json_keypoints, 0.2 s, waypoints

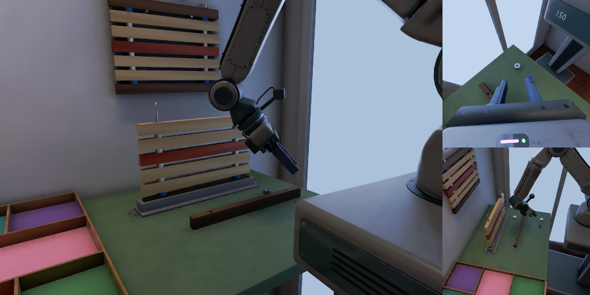R 407 17 128, -37 -56 -74, -83 56 0, 38. Base. Camera -103 461 315, 87 -45 -21, -46 -89 -1
{"arm": {"points": [452.1, 83.9, 217.1, 431.2, 0.8, 128.2, 383.1, 33.5, 128.0]}, "base": [0.0, 0.0, 0.000]}

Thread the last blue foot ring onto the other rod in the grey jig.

{"arm": {"points": [433.2, 69.2, 186.7, 399.5, -9.3, 97.5, 357.0, 30.5, 97.6]}}
